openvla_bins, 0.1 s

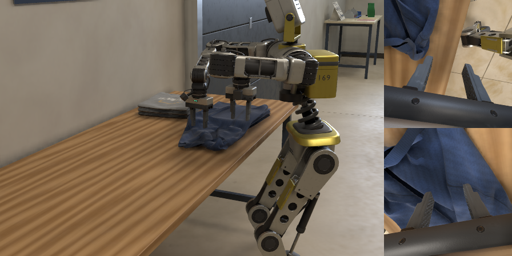R 31 -16 2087, 1 96 29, -82 -16 55, 50. L 190 -45 1930, 1 96 29, 90 12 -42, 50. Base. Camera 1457, -1 -96 -29

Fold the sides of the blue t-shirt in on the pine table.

128 128 128 128 128 128 115 127 129 130 128 129 128 116 128 128 128
